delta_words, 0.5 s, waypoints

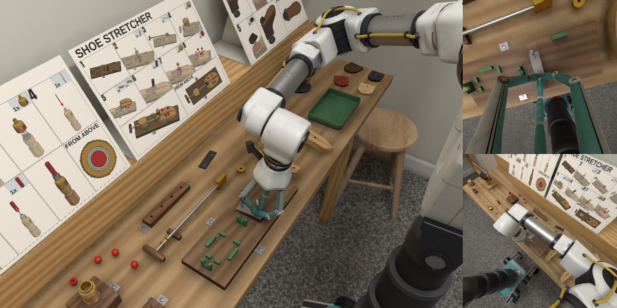R 68 789 615, -14 98 12, 98 12 16, 1, tips 0 -6 200, 7 4 200, -5 3 199. Base. Camera 835, 0 69 72, 100 0 0

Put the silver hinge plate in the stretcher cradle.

R left 1 down 8 away 1 open 2t501511496i483488492m510495496
